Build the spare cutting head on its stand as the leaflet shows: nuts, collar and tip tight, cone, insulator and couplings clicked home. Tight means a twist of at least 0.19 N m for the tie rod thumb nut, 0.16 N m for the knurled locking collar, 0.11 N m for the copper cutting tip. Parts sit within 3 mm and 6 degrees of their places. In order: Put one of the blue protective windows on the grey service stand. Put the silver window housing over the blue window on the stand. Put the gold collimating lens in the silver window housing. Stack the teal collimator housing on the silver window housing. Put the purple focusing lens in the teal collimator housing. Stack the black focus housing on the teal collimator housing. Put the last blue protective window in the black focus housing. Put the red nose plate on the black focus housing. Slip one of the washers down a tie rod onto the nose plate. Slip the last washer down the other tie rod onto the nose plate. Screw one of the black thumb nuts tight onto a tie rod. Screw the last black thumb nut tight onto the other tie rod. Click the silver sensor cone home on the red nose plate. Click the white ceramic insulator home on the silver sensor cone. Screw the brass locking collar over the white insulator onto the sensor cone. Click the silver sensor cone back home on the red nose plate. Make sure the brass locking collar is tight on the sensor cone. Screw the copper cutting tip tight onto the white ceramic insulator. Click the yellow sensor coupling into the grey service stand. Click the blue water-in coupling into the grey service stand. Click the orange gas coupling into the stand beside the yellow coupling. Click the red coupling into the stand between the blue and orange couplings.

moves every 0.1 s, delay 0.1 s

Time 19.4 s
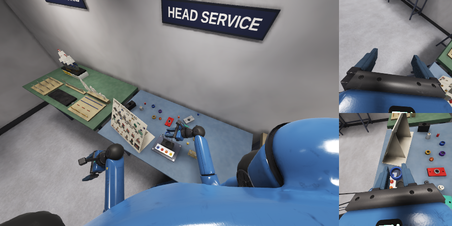C554 R495678340421555526531500595034e551651245 L392660281420557481477500597094e446651216

hold
R500500500
hold
hold
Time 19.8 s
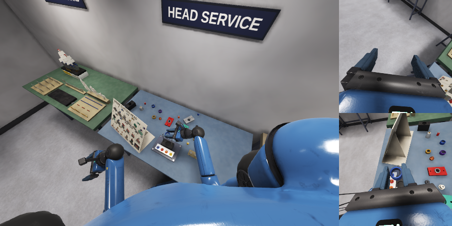C554 R495679340421555526531500595034e551651245 L392660281420557481477500597094e446651216

hold
R500503500e500503499 L500503500e500503500
R500509500e500509499 L500509500e500509500
R500515500e500516499 L500516500e500516500
R500520500e500520499 L500521500e500520499
